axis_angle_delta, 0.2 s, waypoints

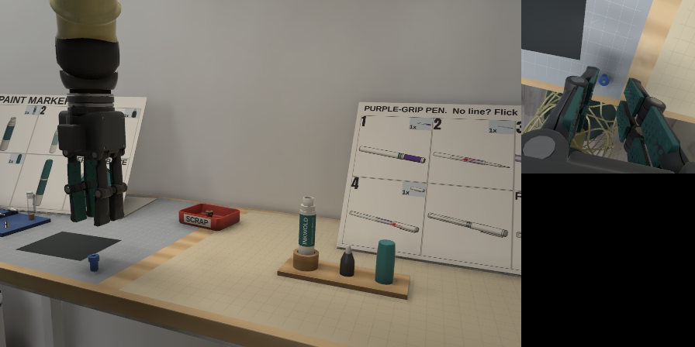R 436 185 98, 1 0 -100, 49 -87 0, 34. Camera 272 -453 269, 59 79 -18, 81 -59 2

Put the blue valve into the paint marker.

position: -0.7 -0.1 -1.9; rotation: 0.06 0.27 0.96 0.3
